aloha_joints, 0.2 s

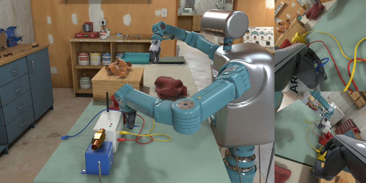R joints 121 62 -86 102 124 -76 -34, 481 -228 222, 0 0 -100, 21 98 0, 12, tips 17 27 106, 18 66 108, 6 43 74. L joints 80 57 -69 97 106 -68 -52, 515 231 29, 2 0 -100, -11 99 0, 0, tips 18 -36 105, 19 -56 108, 6 -45 63. Torso joints 200. Camera 262 1313 570, 20 -93 -32, -98 -20 0
[1.404, 1.003, -1.204, 1.687, 1.854, -1.182, -0.912, 0.00, 0.018, -0.036, 0.105, 0.019, -0.056, 0.108, 0.006, -0.045, 0.063, 2.107, 1.078, -1.503, 1.784, 2.161, -1.330, -0.600, 0.13, 0.017, 0.027, 0.106, 0.018, 0.066, 0.108, 0.006, 0.043, 0.074, 0.200]

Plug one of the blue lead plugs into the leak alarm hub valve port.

[1.402, 1.004, -1.204, 1.688, 1.850, -1.178, -0.911, 0.00, 0.020, -0.054, 0.095, 0.023, -0.037, 0.095, 0.006, -0.045, 0.063, 2.107, 1.079, -1.503, 1.784, 2.161, -1.330, -0.600, 0.13, 0.017, 0.027, 0.106, 0.018, 0.066, 0.108, 0.006, 0.043, 0.074, 0.200]
